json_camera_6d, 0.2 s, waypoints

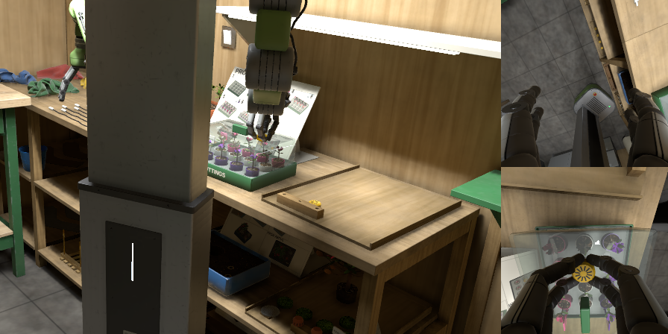R 37 -97 1766, -8 94 33, -64 21 -74, 2, tips 20 -7 144, 18 11 145, -18 13 145, -18 -16 146. L -510 -221 1757, -7 94 33, 93 -5 36, 126, tips 18 74 147, 18 -74 147, -18 -74 147, -18 74 147. Base. Camera 1473, 8 -94 -33
{"right": {"position": [0.037, -0.097, 1.766], "rotation": [0.768, 0.270, -0.581, -0.636, 0.211, -0.743], "gripper": 0.002, "thumb": [0.020, -0.007, 0.144], "index": [0.018, 0.011, 0.145], "middle": [-0.018, 0.013, 0.145], "ring": [-0.018, -0.016, 0.146]}, "left": {"position": [-0.510, -0.221, 1.757], "rotation": [-0.354, -0.334, 0.873, 0.932, -0.053, 0.358], "gripper": 0.126, "thumb": [0.018, 0.074, 0.147], "index": [0.018, -0.074, 0.147], "middle": [-0.018, -0.074, 0.147], "ring": [-0.018, 0.074, 0.147]}, "base": [0.000, 0.000, 0.000]}

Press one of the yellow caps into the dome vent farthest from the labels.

{"right": {"position": [0.037, -0.096, 1.766], "rotation": [0.768, 0.270, -0.581, -0.636, 0.210, -0.743], "gripper": 0.011, "thumb": [0.019, -0.018, 0.146], "index": [0.018, 0.017, 0.146], "middle": [-0.018, 0.018, 0.146], "ring": [-0.018, -0.017, 0.146]}, "left": {"position": [-0.510, -0.221, 1.757], "rotation": [-0.354, -0.335, 0.873, 0.932, -0.051, 0.358], "gripper": 0.126, "thumb": [0.018, 0.074, 0.147], "index": [0.018, -0.074, 0.147], "middle": [-0.018, -0.074, 0.147], "ring": [-0.018, 0.074, 0.147]}, "base": [0.000, 0.000, 0.000]}
